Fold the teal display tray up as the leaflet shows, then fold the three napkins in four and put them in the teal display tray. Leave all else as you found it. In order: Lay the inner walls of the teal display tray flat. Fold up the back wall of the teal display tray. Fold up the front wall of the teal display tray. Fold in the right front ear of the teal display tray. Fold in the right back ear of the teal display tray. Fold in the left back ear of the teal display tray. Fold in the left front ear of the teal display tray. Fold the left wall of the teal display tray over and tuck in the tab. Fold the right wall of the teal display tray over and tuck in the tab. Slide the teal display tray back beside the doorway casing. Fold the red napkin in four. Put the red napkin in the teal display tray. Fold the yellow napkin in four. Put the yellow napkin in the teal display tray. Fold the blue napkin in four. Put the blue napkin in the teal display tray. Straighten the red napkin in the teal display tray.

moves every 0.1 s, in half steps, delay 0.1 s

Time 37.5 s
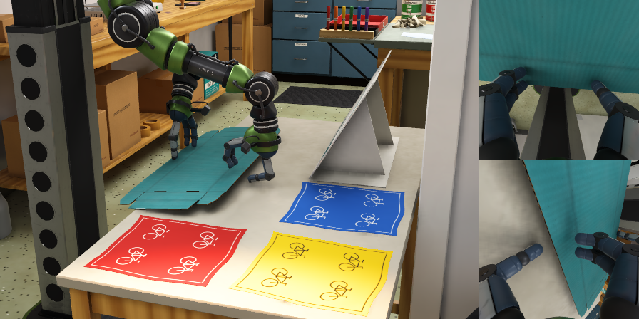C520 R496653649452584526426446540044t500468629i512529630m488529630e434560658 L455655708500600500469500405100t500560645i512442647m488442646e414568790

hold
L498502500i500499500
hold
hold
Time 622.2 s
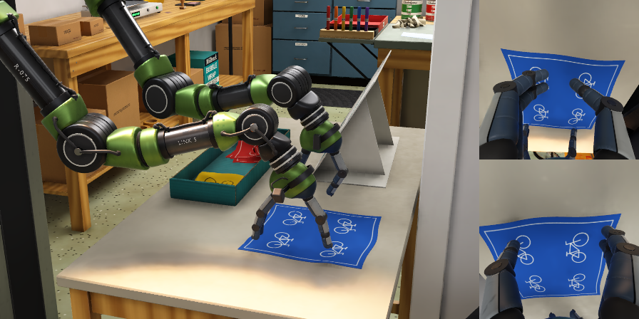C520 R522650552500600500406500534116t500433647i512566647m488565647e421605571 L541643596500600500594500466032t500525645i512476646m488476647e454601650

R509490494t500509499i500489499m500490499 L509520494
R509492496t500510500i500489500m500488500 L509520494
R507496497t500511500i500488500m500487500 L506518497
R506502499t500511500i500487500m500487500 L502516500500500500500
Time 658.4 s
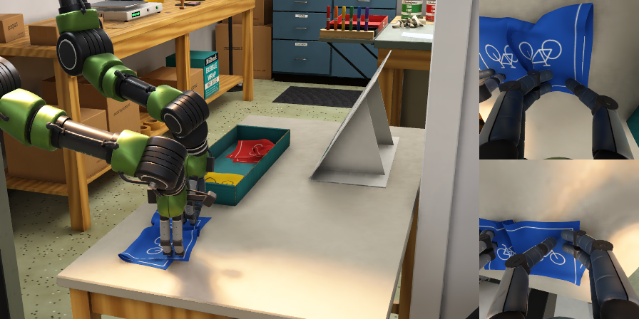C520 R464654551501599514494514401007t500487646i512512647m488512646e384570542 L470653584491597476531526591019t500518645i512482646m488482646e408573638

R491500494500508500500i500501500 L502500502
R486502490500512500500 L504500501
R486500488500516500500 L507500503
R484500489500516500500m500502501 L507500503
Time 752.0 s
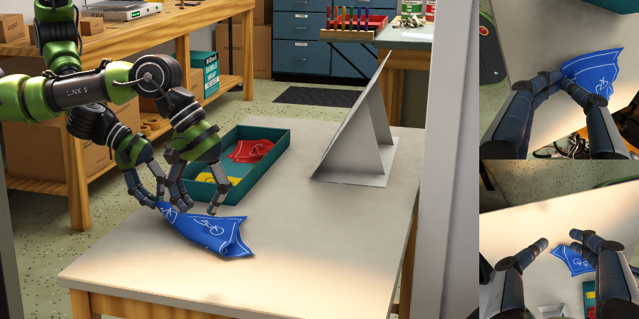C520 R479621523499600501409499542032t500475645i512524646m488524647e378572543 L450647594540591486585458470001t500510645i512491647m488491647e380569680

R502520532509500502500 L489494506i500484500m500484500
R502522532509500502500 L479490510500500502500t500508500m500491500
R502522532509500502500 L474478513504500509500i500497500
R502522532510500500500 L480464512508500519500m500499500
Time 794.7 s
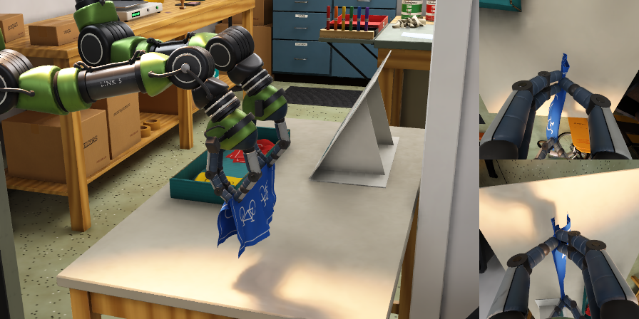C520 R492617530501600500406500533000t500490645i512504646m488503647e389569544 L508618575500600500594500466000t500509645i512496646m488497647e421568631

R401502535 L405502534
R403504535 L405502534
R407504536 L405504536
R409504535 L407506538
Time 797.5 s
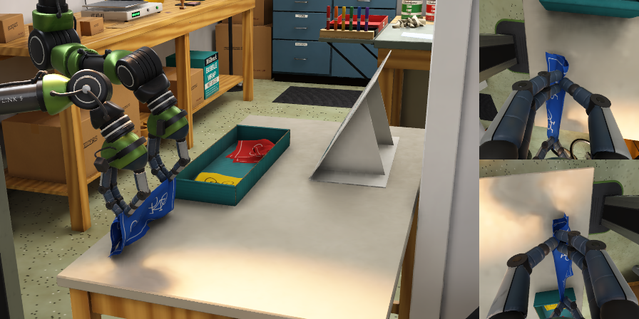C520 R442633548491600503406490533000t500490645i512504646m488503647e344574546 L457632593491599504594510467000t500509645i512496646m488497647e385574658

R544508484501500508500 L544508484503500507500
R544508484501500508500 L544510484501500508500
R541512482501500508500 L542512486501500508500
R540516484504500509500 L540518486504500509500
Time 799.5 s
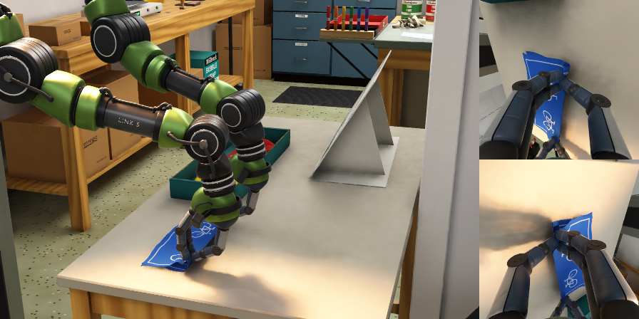C520 R475651537456588516417453529000t500490645i512504646m488503647e406560541 L490651581456588516583547471000t500509645i512496646m488497647e434560622

R506500497500500502500 L508502499
hold
hold
R496498501
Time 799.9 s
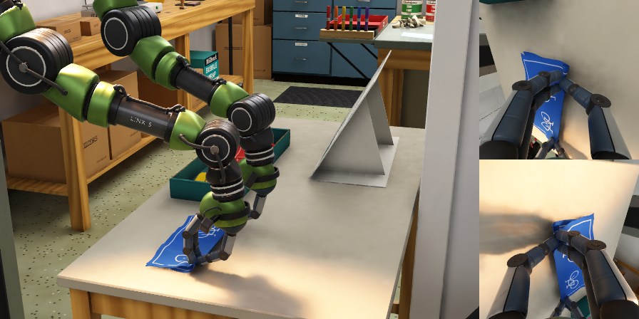C520 R476652536454587516417451529000t500490645i512504646m488503647e408559541 L492652581454587517582549471000t500509645i512496646m488497647e437558621

hold
hold
R506500497496500489500i500496498m500494497 L506502499496500489500
R511502496492500477500t500501499i500502500m500500499 L512502498492500477500t500499499i500499500m500499499
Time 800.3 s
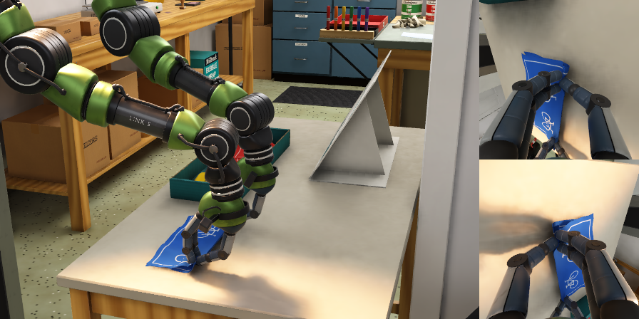C520 R476652536454588516417452529000t500490645i512504646m488503647e408559541 L492652581455588517583548471000t500509645i512496646m488497647e436559621

R508500499488500468500t500492500i500512501m500512500 L508500499488500468500t500509500i500488500m500488500
R502494502487500464500t500486500i500519501m500520500 L502496502487500464500t500515500i500481500m500480500
R500494500487500466500t500486500i500517500m500520500 L502494500487500466500t500515500i500482500m500481500
R506496499490500469500t500491500i500511500m500513500 L507496497488500470500t500509500
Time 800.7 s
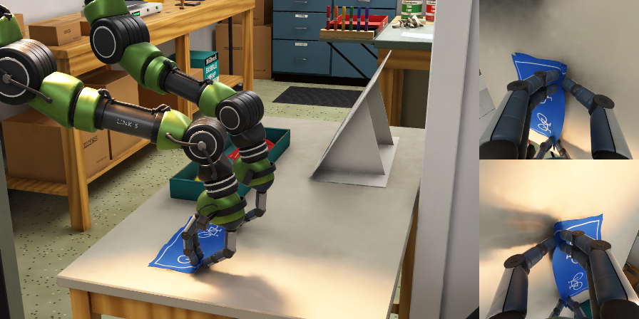C520 R478652535469594511411467531011t500484645i512513647m488511647e398564543 L494652580469594512589533469011t500516645i512487646m488488647e428564626

R513500495492500477500 L515500493490500478500
R521502492495500485500 L519504490493500485500
R524500489496500489500 L525500491496500489500
R524496489 L525498491499500492500
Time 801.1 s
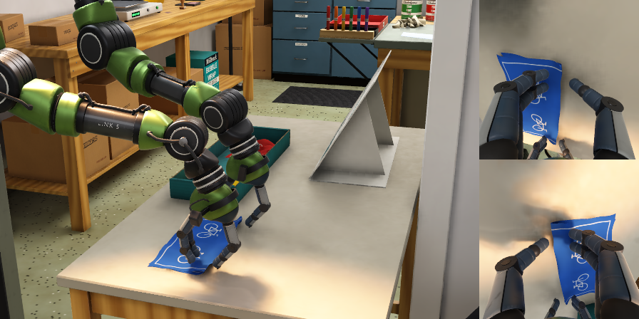C520 R481652535484599506407483532031t500475645i512523647m488524647e392568544 L497652579484599506593517467031t500525645i512476646m488476646e422567630

R523490492497500493500 L523490492497500493500
R519482494497500493500 L519482492497500493500
R513468495496500491500 L513466495496500491500
R510450498495500487500 L507450497495500487500
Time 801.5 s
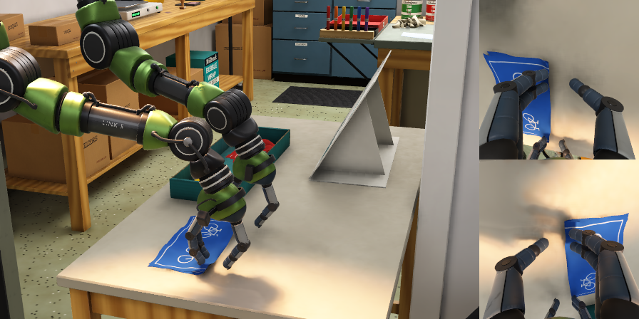C520 R486651533488599504406488533032t500475645i512524647m488524647e392567544 L501651578488599504594512467032t500525645i512476646m488476646e423567629

R504436499495500483500 L502436498495500483500
R500430502492502481500 L498432498494500481500
R496448501 L496450501495500487500
R496472501497500493500
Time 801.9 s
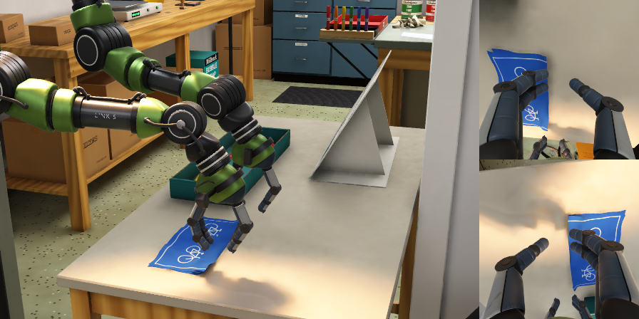C520 R487640533498600501406498533032t500475645i512524647m488524647e385570545 L502640577498600501594502467032t500525645i512476646m488476646e417570633

L498492500
hold
hold
hold
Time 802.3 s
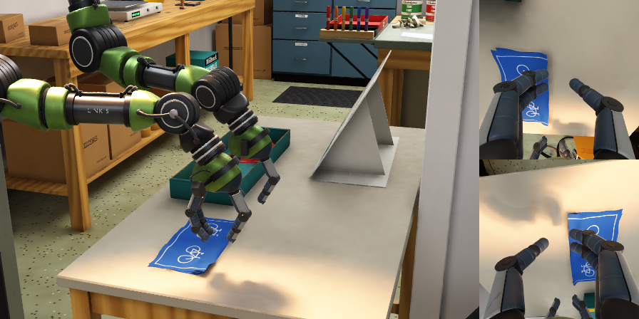C520 R487638533500600500406500533032t500475645i512524647m488524647e384570545 L502639577500600500594500467032t500525645i512476646m488476646e416570633

hold
R496496503
hold
L498498500
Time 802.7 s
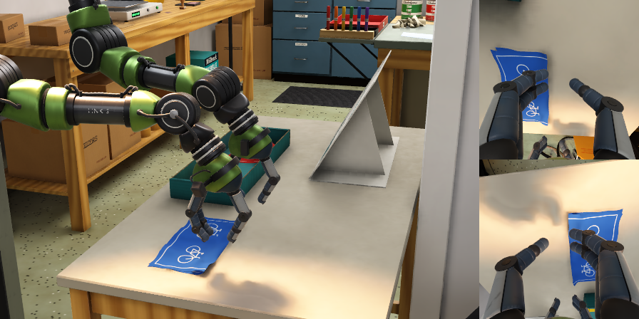C520 R487638533500600500406500533032t500475645i512524647m488524647e384570545 L502638577500600500594500467032t500525645i512476646m488476646e416570634

hold
hold
R494496499500508498500 L496498501500498500500
R487494496499516496500 L494498501500496500500
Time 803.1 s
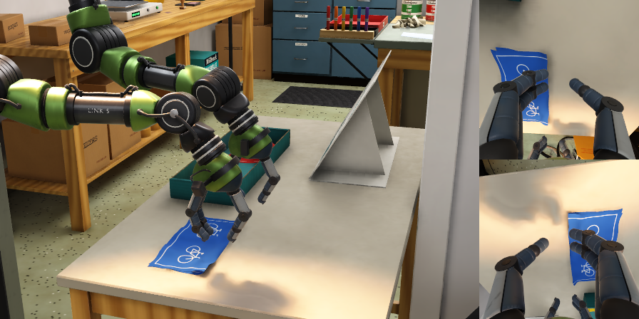C520 R487638533500600500406500533032t500475645i512524647m488524647e384570545 L502638577500600500594500467032t500525645i512476646m488476646e416570634

R476492492501526494500 L490496500500492498500
R470490489500536492500 L486496501500488498500
R465490486500542490500 L484496501500484500500
R464490484498546490500 L484496501500484500500
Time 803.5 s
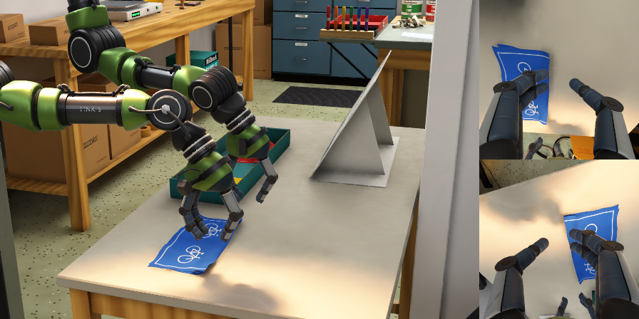C520 R483637531504600500412503548032t500475645i512524647m488524647e380571545 L501638577500600500596500472032t500525645i512476646m488476646e415570634

R464490484498546488500 L486496501500484500500
R462488483500548488500 L488496500500484500500
R464488482500548488500 L486498501500484500500
R464488482500548490500 L486498501500484500500
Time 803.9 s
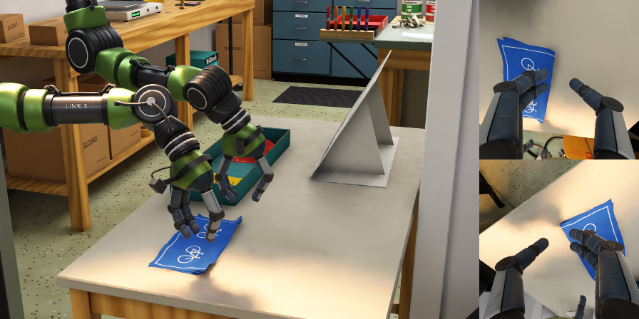C520 R477635528512599498432510573032t500475645i512524647m488524647e372573546 L498637577500600500598500482032t500525645i512476646m488476646e414571634

R466488484498546490500 L484498501500484500500
R465488486500546490500 L486496501500484500500
R469490487502546489500 L486496503500484500500
R470492489506546489500 L486496503500484500500
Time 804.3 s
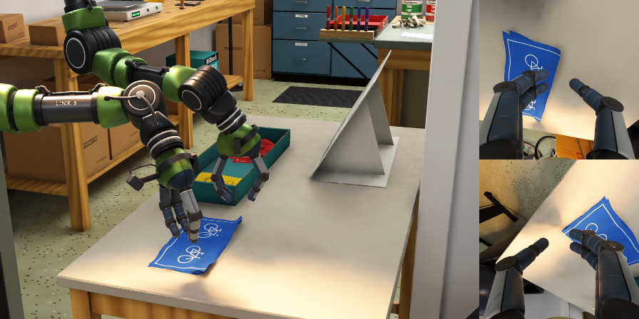C520 R472633525516599494453513587032t500475645i512524647m488524647e369574546 L496637577500600500600500491032t500525645i512476646m488476646e413571634

R473496489506546487500 L484498501500486500500
R473496489506546487500 L484498499500486500500
R476494490508544486500 L486498499500486500500
R476494490508544486500 L486498501500484500500
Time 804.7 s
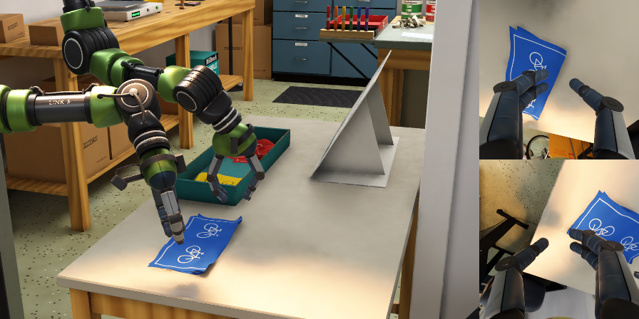C520 R467632523523597493483511598032t500475645i512524647m488524647e365574547 L494637577500600500600500501032t500525645i512476646m488476646e412571634

R476494490508544486500 L486498501500484500500
R476494490508546486500 L484498501500484500500
R476494490508546486500 L484496501500484500500
R476496490508546488500 L484496501500484500500
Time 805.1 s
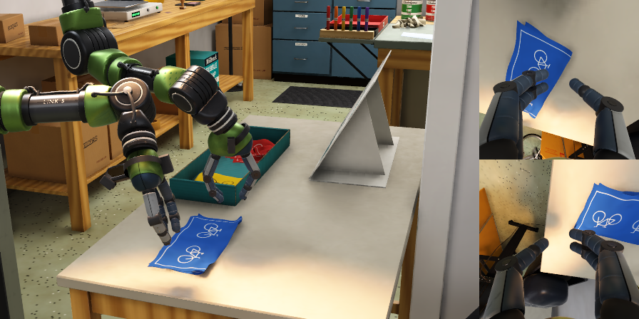C520 R464631521528595491507507599032t500475645i512524647m488524647e363574547 L492637577500600500600500509032t500525645i512476646m488476646e411571634

R476496492508546488500 L486496501500486500500
R476496492508544488500 L486498501500486500500
R480496493510544488500 L486498501500484500500
R486496492512544488500 L484498501500484500500
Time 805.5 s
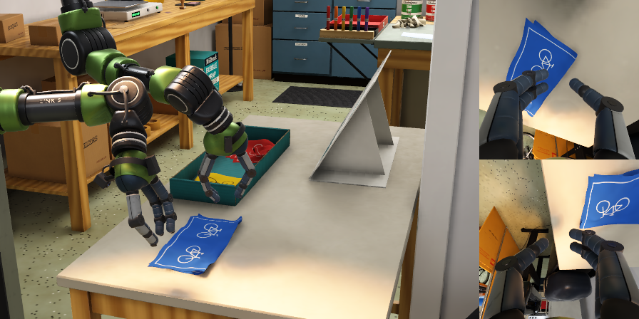C520 R460631519532594487534501594032t500475645i512524647m488524647e362575547 L489637577500600500598500518032t500525645i512476646m488476646e410572634

R491498494514544487500 L484496499500484500500
R493498493516544487500 L484498501500484500500
R491500496516544489500 L486498499500484500500
R491500496516544489500 L486500499500484500500
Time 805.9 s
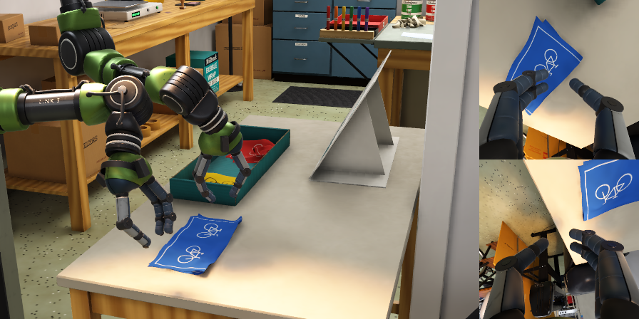C520 R459631518536592486557490582032t500475645i512524647m488524647e362575546 L487636577500600500596500528032t500525645i512476646m488476646e410572634

R491500496516544489500 L487500496502486500500
R491500494516542489500 L487500496500486500500
R493498493516542487500 L487500494500484500500
R493498493516542487500 L487502494500484500500
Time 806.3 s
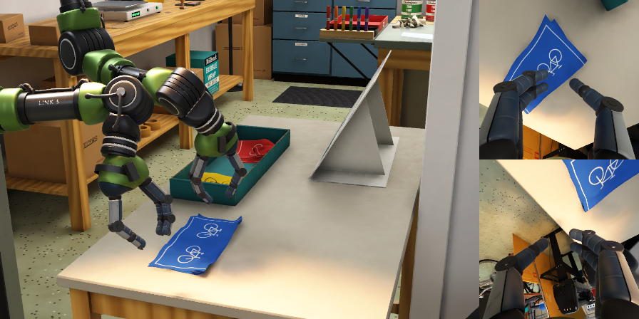C520 R457631517539591486575478563032t500475645i512524647m488524647e363574546 L485637576500600500593500536032t500525645i512476646m488476646e410571633

R493498495518544486500 L487502494500484500500
R493498495518544488500 L487502494500486500500
R493498495516544489500 L487502494500484500500
R495498495516542489500 L487502494500484500500
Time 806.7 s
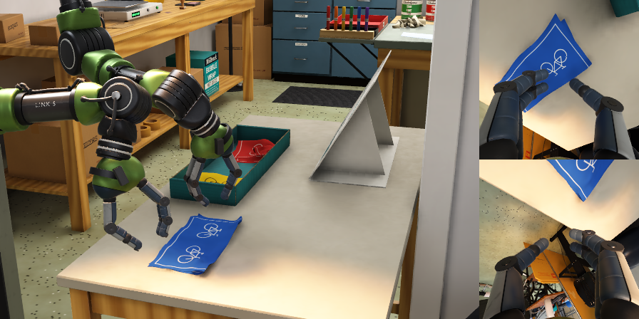C520 R456631515542589484587466536032t500475645i512524647m488524647e363574546 L482637574500600500589500545032t500525645i512476646m488476646e410571631

R497500496516542489500 L487502496500484500500
R500502498519544490500 L487502496500486500500
R502502500519544492500 L487502496500486500500
R504502501519544494500 L487502494500484500500
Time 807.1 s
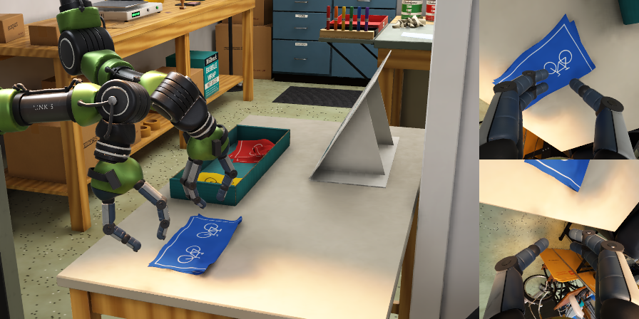C520 R456631515543589482590459512032t500475645i512524647m488524647e364574545 L481638574500600500585500553032t500525645i512476646m488476646e410571630

R507502503520542496500 L487502494500484500500
R507502503522542496500 L487502494500484500500
R505502503522542496500 L487502496500484502500
R507502503521544494500 L487502496500484502500
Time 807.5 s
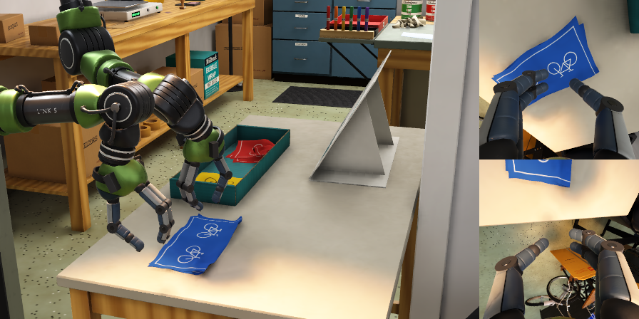C520 R458632515540590482588457480032t500475645i512524647m488524647e367574544 L478638572500600500579500561032t500525645i512476646m488476646e411570628

R507504503522544496500 L487500496500484500500
R507504503522544496500 L487500496500484500500
R507504503522542496500 L487500494500484500500
R507502503519542494500 L485500495500484500500
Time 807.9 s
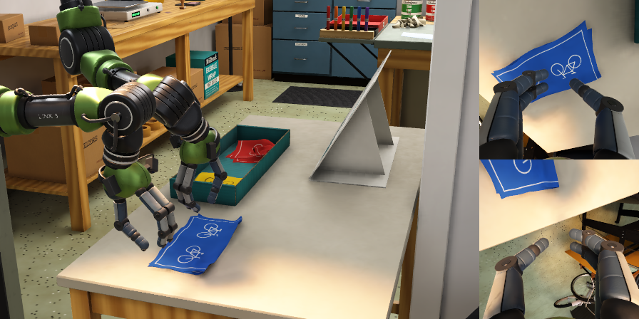C520 R459633515538591483579459456032t500475645i512524647m488524647e369574543 L477639572500600500574500568032t500525645i512476646m488476646e411570627

R507502503519542494500 L485500495500486500500
R507502503520542496500 L487500494500486500500
R507502505522542500500 L487502494500486500500
R507502507523542504500 L487502494500484500500
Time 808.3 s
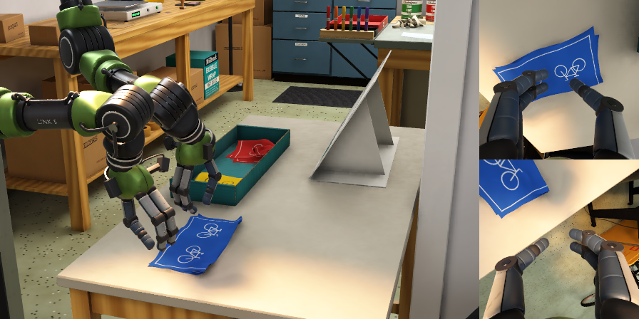C520 R460633516535592485562465430032t500475645i512524647m488524647e370573541 L474639570500600500566500575032t500525645i512476646m488476646e412569625

R510504508524540508500 L487504494500484500500
R510504508524540510500 L487502496500484500500
R510504508525540512500 L487502496500484500500
R508504511525540512500 L487502496500484500500
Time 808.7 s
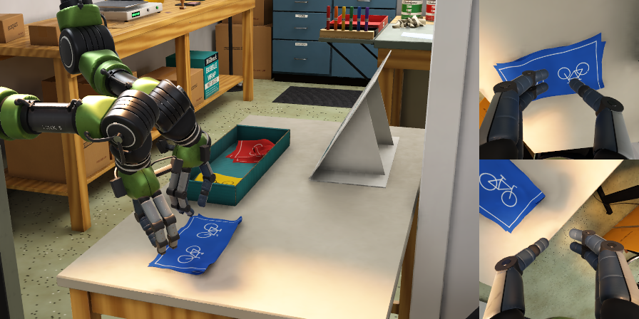C520 R462634517528595490547477415032t500475645i512524647m488524647e373573540 L473640569500600500560500580032t500525645i512476646m488476646e412569624

R510502508525540512500 L485502497500484500500
R508502509525540512500 L485502495500484500500
R510502510524540510500 L485502495500484500500
R510504512522540510500 L487504494500484500500
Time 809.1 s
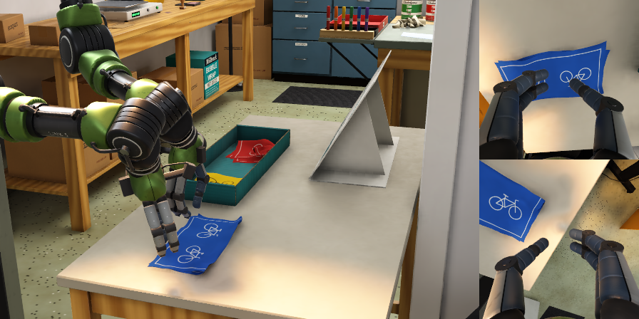C520 R463635518519598498525493404032t500475645i512524647m488524647e378572537 L470640568500600500552500586032t500525645i512476646m488476646e412568623

R511506516523540512500 L487510494500486500500
R514504518521540512500 L489516496500486500500
R514504522521540512500 L489522496498484500500
R515502524521542512500 L489528496498484500500
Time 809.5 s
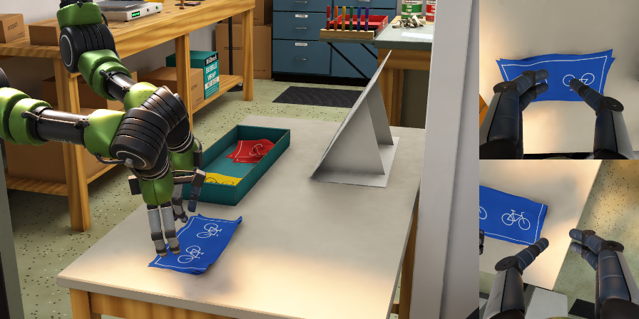C520 R465636521513599507502507400032t500475645i512524647m488524647e380571536 L468642567500600501544499590032t500525645i512476646m488476646e413568621

R515502524521542512500 L491530494500484500500
R514502522519540513500 L491528494500486500500
R512502518516532509500 L493522495500488500500
R509502515511524506500 L494516499500492500500
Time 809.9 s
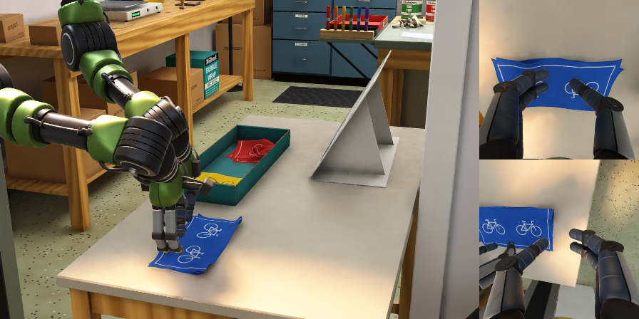C520 R468637525507598516476518404032t500475645i512524647m488524647e382570535 L467648566500600500535500594032t500525645i512476646m488476646e415566618

R504502509507514503500
R501500506 L496504501500498500500
L498500500
hold
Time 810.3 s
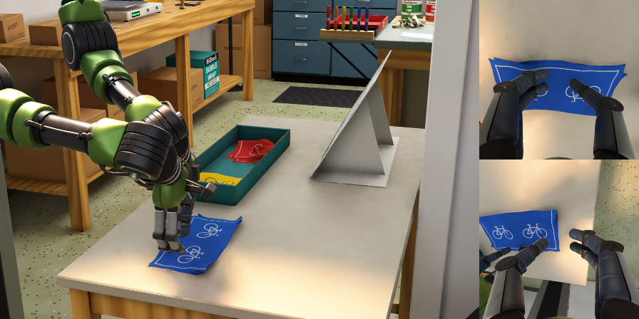C520 R469637526507598520468521408032t500475645i512524647m488524647e382570535 L466649565500600501533499594032t500525645i512476646m488476646e415565617

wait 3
L501498504
hold
L501500504
hold
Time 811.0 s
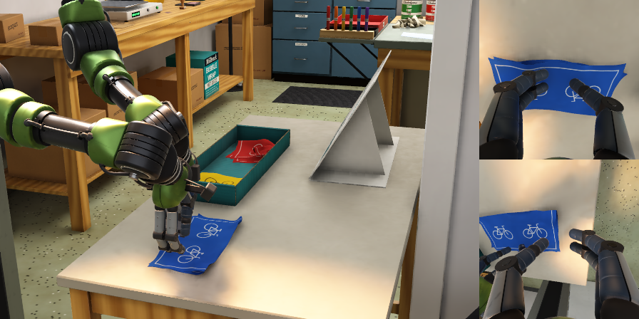C520 R469637526507598520468521407032t500475645i512524647m488524647e382570535 L467649565500600501533499594032t500525645i512476646m488476646e415565617

R500500502
hold
hold
R498498502 L498508502
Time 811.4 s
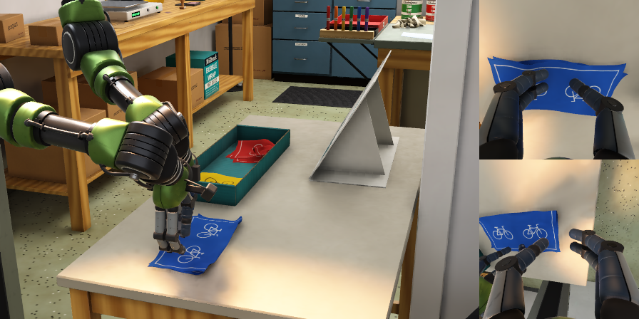C520 R469638526507598520468521407032t500475645i512524647m488524647e383570535 L467649565500600501533499594032t500525645i512476646m488476646e415565617

L498518502
L500526502
L500524500
L500518500
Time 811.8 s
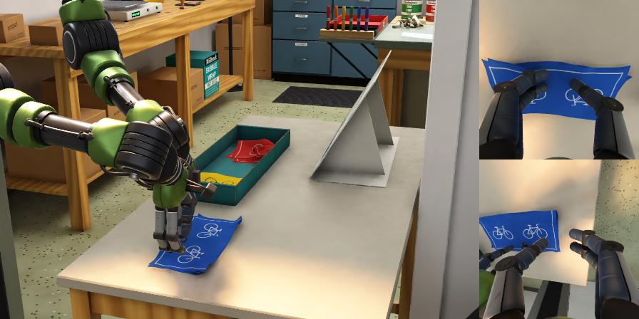C520 R469638526507598520468521407032t500475645i512524647m488524647e383570535 L467653565500600501533499594032t500525645i512476646m488476646e416565616

L498512500
L498506502
hold
hold
